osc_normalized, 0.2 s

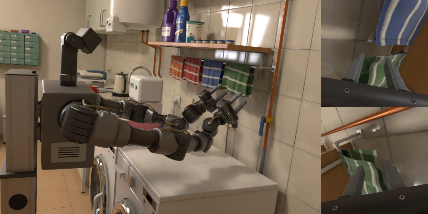R 825 -28 1180, 77 7 64, 64 6 -77, 41. L 826 148 1195, 77 -3 64, -64 2 77, 40. Base. Camera -50 -1242 1375, 36 92 -18, 93 -35 8

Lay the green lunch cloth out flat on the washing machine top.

[0.007, 0.000, 0.048, 0.000, 0.000, 0.000, 0.26, 0.002, -0.001, 0.043, 0.000, 0.000, 0.000, 0.27, 0.000, 0.000, 0.000]
